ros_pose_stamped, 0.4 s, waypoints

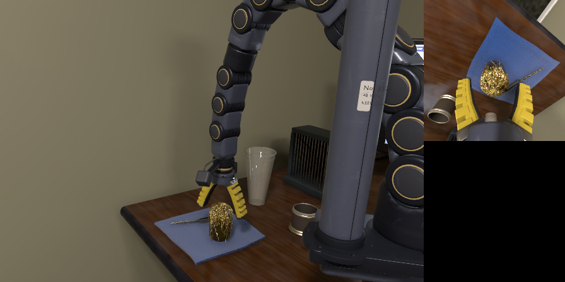R 228 293 79, 0 0 -100, 34 94 0, 68. Camera -459 189 429, 94 18 -28, 19 -98 3
pose: {position: {x: 0.2279, y: 0.2929, z: 0.0790}, orientation: {x: 0.173, y: 0.985, z: 0.002, w: 0.001}}
gripper: {position: 0.0676}

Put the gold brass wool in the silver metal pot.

pose: {position: {x: 0.2276, y: 0.2927, z: 0.0724}, orientation: {x: 0.173, y: 0.985, z: 0.001, w: 0.000}}
gripper: {position: 0.0663}
